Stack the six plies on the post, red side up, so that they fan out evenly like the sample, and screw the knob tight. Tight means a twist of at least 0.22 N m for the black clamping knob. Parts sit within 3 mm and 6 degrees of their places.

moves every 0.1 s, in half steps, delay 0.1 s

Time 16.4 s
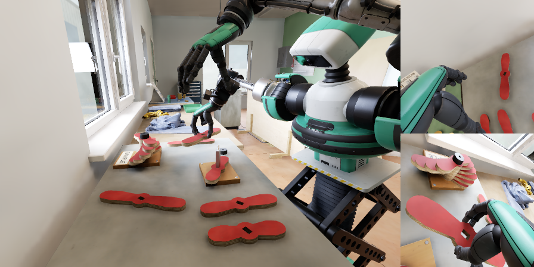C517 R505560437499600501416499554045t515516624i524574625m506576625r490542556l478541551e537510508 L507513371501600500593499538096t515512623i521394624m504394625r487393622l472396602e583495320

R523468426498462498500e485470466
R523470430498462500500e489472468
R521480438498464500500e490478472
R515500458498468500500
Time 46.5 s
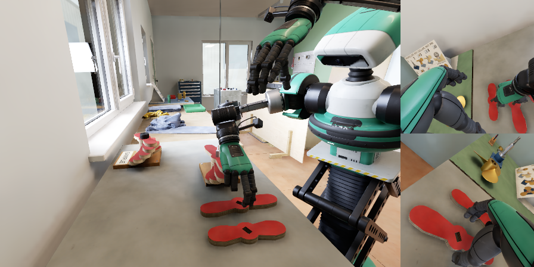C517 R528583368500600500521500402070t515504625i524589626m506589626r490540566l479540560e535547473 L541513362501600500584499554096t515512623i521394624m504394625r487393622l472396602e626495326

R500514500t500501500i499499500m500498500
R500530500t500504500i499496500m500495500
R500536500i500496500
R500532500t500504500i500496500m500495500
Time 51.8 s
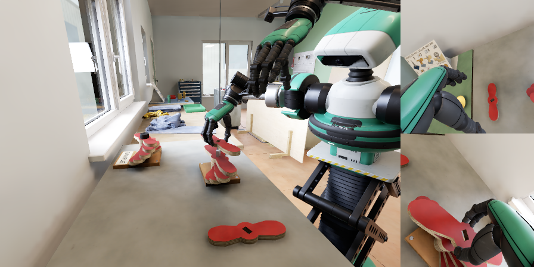C517 R517563415499600502410500456045t515514625i524574625m506574625r490543556l478542551e546533509 L541513362501600500584499554096t515512623i521394624m504394625r487393622l472396602e626495326

R500526500
R502524500
R502524500
R502526500
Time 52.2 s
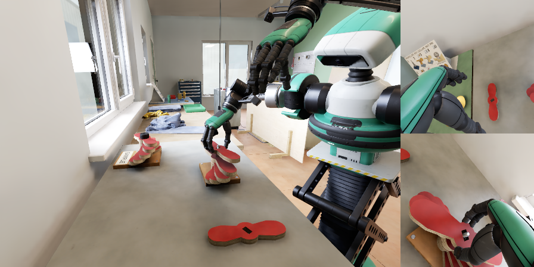C517 R517569415499600502410500456045t515514625i524574625m506574625r490543556l478542551e547534510 L541513362501600500584499554096t515512623i521394624m504394625r487393622l472396602e626495326

R500526500
R502516500
hold
hold
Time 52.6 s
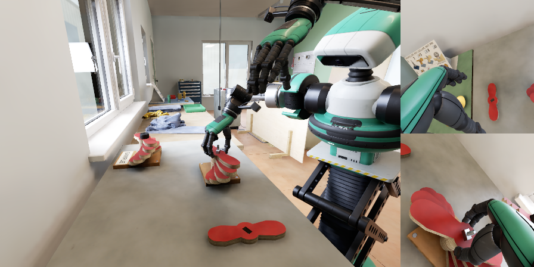C517 R517572415499600502410500456045t515514625i524574625m506574625r490543556l478542551e547535510 L541513362501600500584499554096t515512623i521394624m504394625r487393622l472396602e626495326

R500498500t501516497i499493499m500491497
R500496500t500506500i500498500m500497500
Rt500499500i500501500m500501500
Rt500499500i500501500m500501500
Rt500499500i500502500m500502500
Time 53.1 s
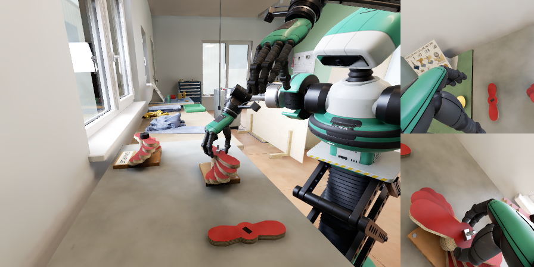C517 R517572415499600502410500456048t515512625i524575625m506576626r490543556l478542551e547535510 L541513362501600500584499554096t515512623i521394624m504394625r487393622l472396602e626495326

Rt500498500i500502500m500502500
Rt500495500i500507500m500507500r500499501l500499501
Rt500491500i500512500m500512500r500500503
Rt500494500r500499504l500499504
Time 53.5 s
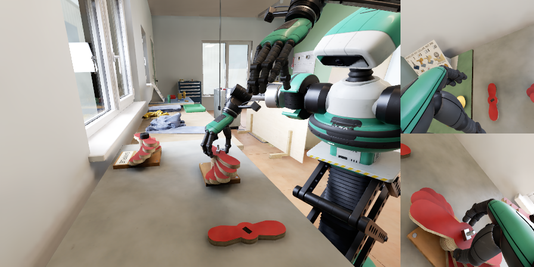C517 R517571415499600502410500456064t515506625i524585625m506585626r490543558l478541552e547535510 L541513362501600500584499554096t515512623i521394624m504394625r487393622l472396602e626495326

R500498500r500497504l500499504
R500478500500496500500r500498506l501499506
R500454498500492500500i500501500
R502442488500482500500r500500504l501499504
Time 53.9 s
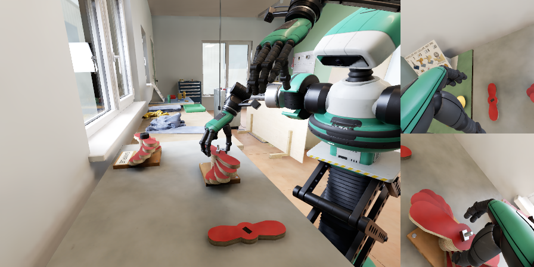C517 R517565415499600502412500452069t515504625i524588625m506589626r490540564l479539558e547534510 L541513362501600500584499554096t515512623i521394624m504394625r487393622l472396602e626495326

R506444471500470500500l500500502
R508466449500464500500
R511490427498462500500r500500501e472500449
R512508413498462500500e469506441
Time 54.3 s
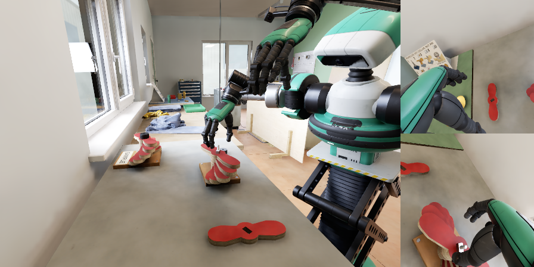C517 R518559404499600502426500433069t515504625i524588625m506589626r490540566l479539559e542533503 L542513363501600500584500554096t515512623i521394624m504394625r487393622l472396602e626495326

R515514405498462500500e469512432
R516520403498464500500e471514425
R516522403498464500500
R516520403498462500500
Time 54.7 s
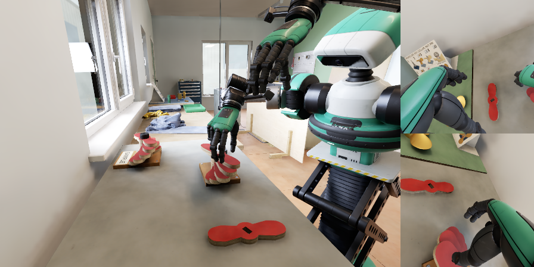C517 R521563384499600501447501415069t515504625i524588625m506589626r490540566l479539559e536536486 L541513362501600500584499554096t515512623i521394624m504394625r487393622l472396602e626495326

R516520401498462500500
R516520401498464500500
R516522403498464500500
R515522405498464500500e503508415
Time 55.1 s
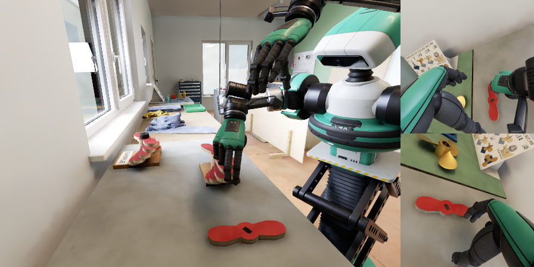C517 R525567362500600501473501404069t515504625i524588625m506589626r490540566l479539559e534539468 L541513362501600500584500554096t515512623i521394624m504394625r487393622l472396602e626495326

R513524407498464502500e507506416
R512536423498464502500e511514427
R510552441498464500500e514526444
R503554464496468499500e514526464
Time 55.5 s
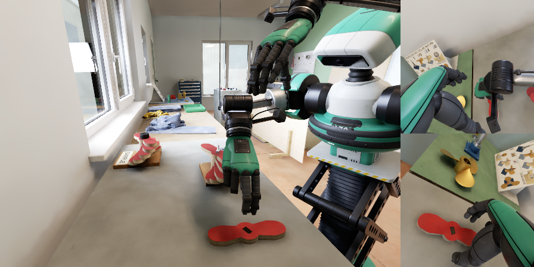C517 R528577344500600501503501400069t515504625i524588625m506589626r490540566l479539559e536542451 L541513362501600500584499554096t515512623i521394624m504394625r487393622l472396602e626495326

R501554484498476500500
R501534496498486500500
hold
hold
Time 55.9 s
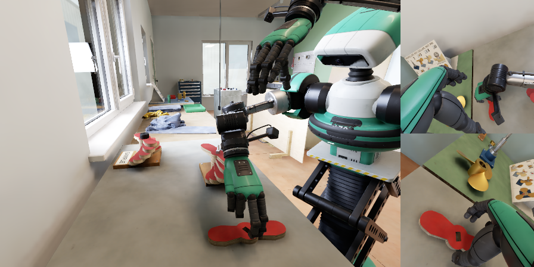C517 R528583343500600500512500401069t515504625i524588625m506589626r490540566l479539559e538546448 L541513362501600500584499554096t515512623i521394624m504394625r487393622l472396602e626494326

hold
R500516500i500498500m500498500
R500532500t500504500i500495500m500495500
R500536500i500495500
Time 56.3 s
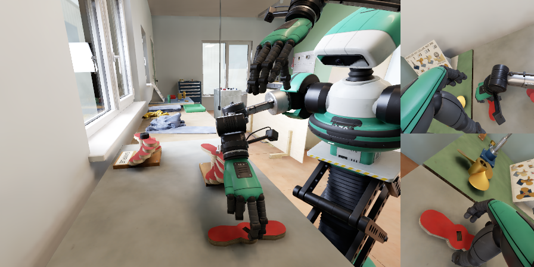C517 R528586343500600500512500401067t515505625i524587625m506587626r490540566l479539559e538547449 L542513362501600500584499554096t515512623i521394624m504394625r487393622l472396602e626494326

R500532500i500495500m500495500
R500520500t500504500i500495500m500495500
Ri500495500m500495500
Rt500504500i500495500m500495500
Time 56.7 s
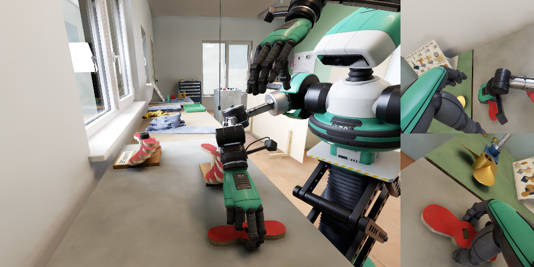C517 R527590343500600500512500401056t515510625i524580625m506580626r490540566l479539559e538549449 L541513362501600500584499554096t515512623i521394624m504394625r487393622l472396602e626494326

Rt500504500i500495500m500495500
Rt500504500i500495500m500495500
Rt500504500i500495500m501494500
Rt500501500i499500500m501499500
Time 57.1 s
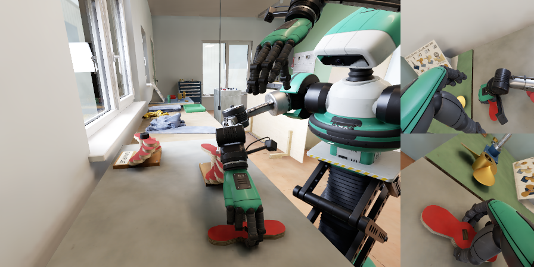C517 R527590343500600500512500401048t515512625i524575625m506575626r490540566l479539559e538549449 L541513362501600500584499554096t515512623i521394624m504394625r487393622l472396602e626494326

Rt500509499i499497500m500497499r500500499l500500499
Rt501517498i499494499m499494498r500500497l500500497
Rt501522496i499490498m499490497l501500497
Rt501520497r500500497
Rt501521496i499488498m500488497r500500497l501501498
R502494500l500500498
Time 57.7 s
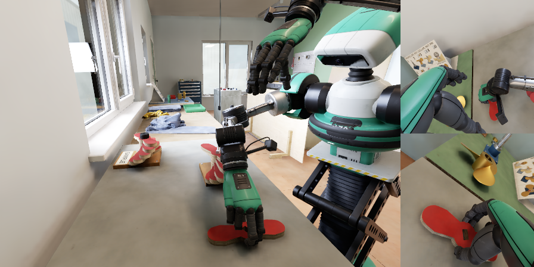C517 R527590343500600500512500401045t515515624i523575625m506575625r490540563l479539556e538549449 L541513362501600500584499554096t515512623i521394624m504394625r487393622l472396602e626494326

R502472500500504500500r500500497l500500498
R499446504500510502500i499489498r500500497l500500498
R494428519500522502500
R492424541502532500500r500501497l500501498e483462545
